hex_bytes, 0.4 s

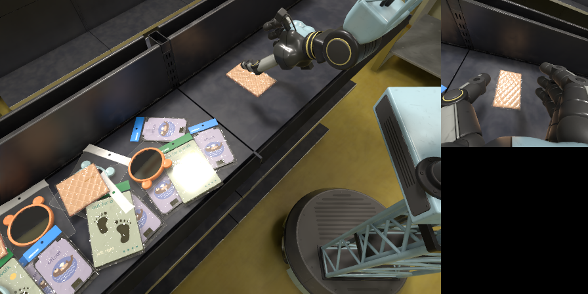R 106 523 621, -53 57 63, 65 -19 73, 98, tips 0 -62 176, 30 59 178, 0 59 178, -30 60 178. Camera 670, -2 87 50, 100 2 0

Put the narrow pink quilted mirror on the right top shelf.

8048047E18008008005A6800800800800800800800800800800800800
